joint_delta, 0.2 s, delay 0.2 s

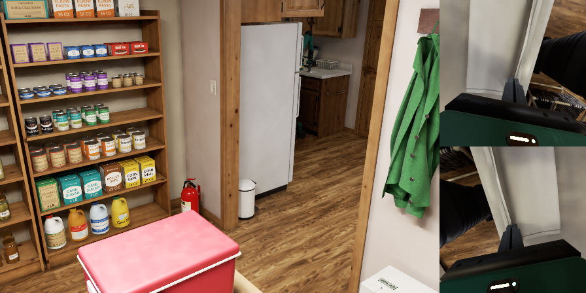R joints 0 30 18 122 -17 30 -59, 412 -96 47, 0 1 -100, 100 -1 0, 2. L joints 5 31 24 121 -23 32 -54, 414 97 48, 0 0 -100, -100 1 0, 2. Torso joints 706. Base. Camera -3792 -3944 944, 53 77 -34, 82 -57 -1

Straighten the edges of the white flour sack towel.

R488521487504487475513501 L486519484504484475515501
